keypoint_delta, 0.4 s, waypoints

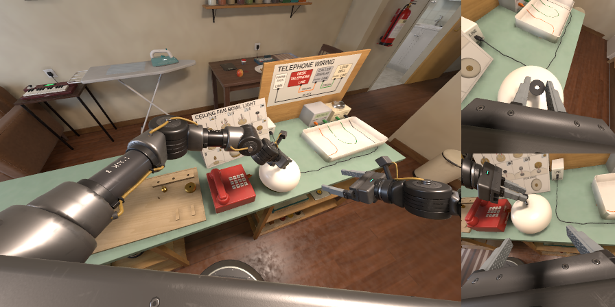R 381 483 295, -42 64 64, 84 1 55, 110. L 243 533 440, 63 66 41, 55 0 -84, 30. Base. Head 5 49. Camera 710, 0 75 66, 100 0 0

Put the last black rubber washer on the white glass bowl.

R499499500 L499507501497501503502500496 B500500500
